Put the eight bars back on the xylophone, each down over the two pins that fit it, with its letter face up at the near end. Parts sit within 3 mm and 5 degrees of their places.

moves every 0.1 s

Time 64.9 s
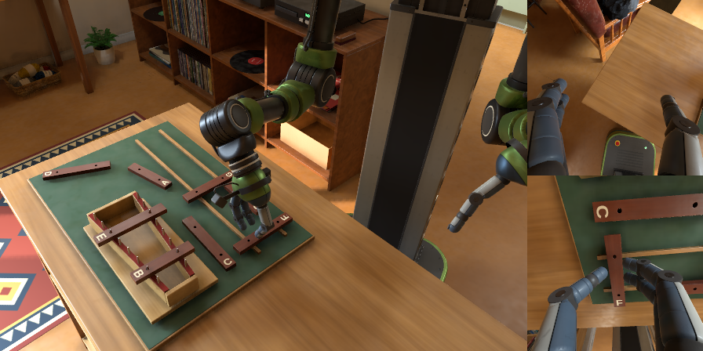C541 R493667411501600499436502577021t500481646i512519647m488519646e528629495 L591625363475581447409500542126t500575645i512426647m488426647e635631453

R500508501
R500512501
R500513501
R500510501
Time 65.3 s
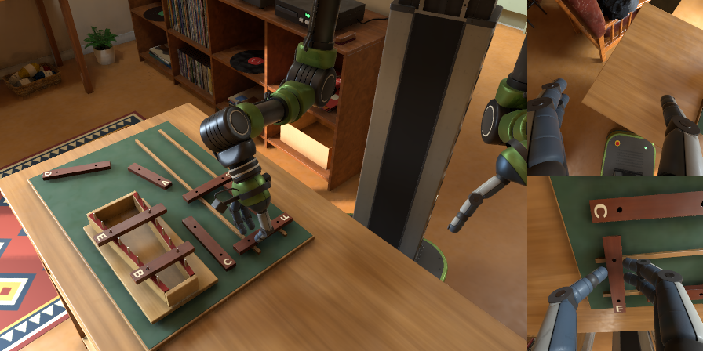C541 R493671411501600499436502577021t500481646i512519647m488519646e528629496 L591625363475581447409500542126t500575645i512426647m488426647e635631453

R500507501
R500504501
hold
hold
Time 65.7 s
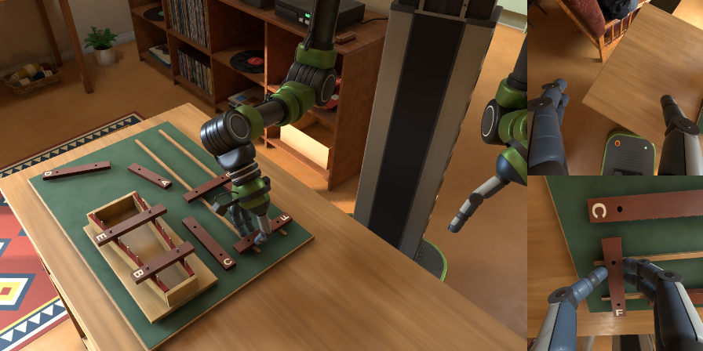C541 R492673411501600499436502577021t500481646i512519647m488519646e529629496 L591625363475581447409500542126t500575645i512426647m488426647e635631453

hold
Rt500505500i500496500m500496500
Ri500495500
Rt500500499m500495500
Rt500506497i500496498m500496498
hold
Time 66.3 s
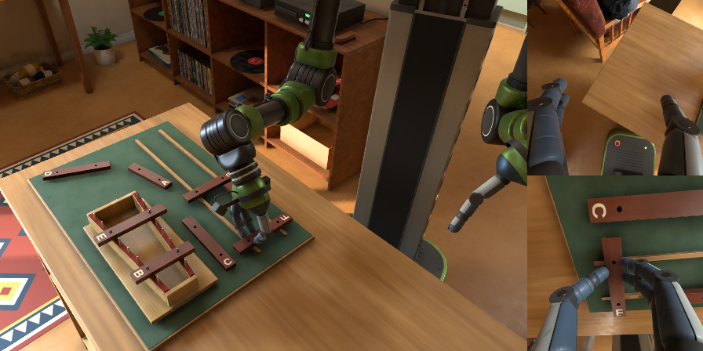C541 R492673411501600499436502577016t500483645i512516647m488516647e528629496 L591625363475581447409500542126t500575645i512426647m488426647e635631453

Rt500506499i500497499m500497499
R501499500
Rt500504500i500498500m500498500
R501499501t500504498i500497499m500497499
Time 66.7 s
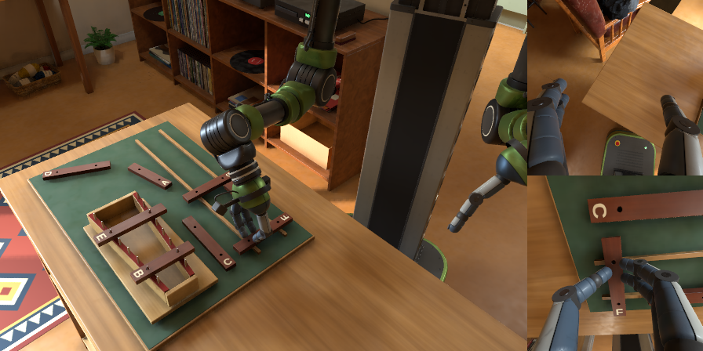C541 R492673411501600499436502577010t500487644i512514646m488514646e528629496 L591625363475581447409500542126t500575645i512426647m488426647e635631453

R500499501t500505498i500496499m500496499
R500499501
Rt500506497i500495498m500495498
Rt500507497
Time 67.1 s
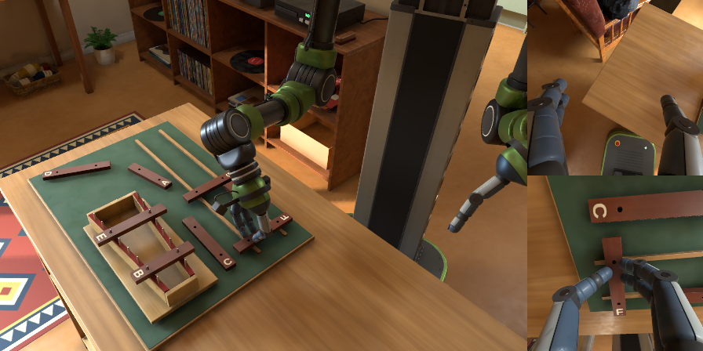C541 R492672411501600499436502577009t500488644i512514646m488514646e528629496 L591625363475581447409500542126t500575645i512426647m488426647e635631453

Rt500508497i500494498m500494498
Ri500493497
Rt500509496m500493497
Rt500510496i500492497m500492497
hold
Rt500512494i500491496m500491496
R500499501
Rt500513494i500489496m500489496
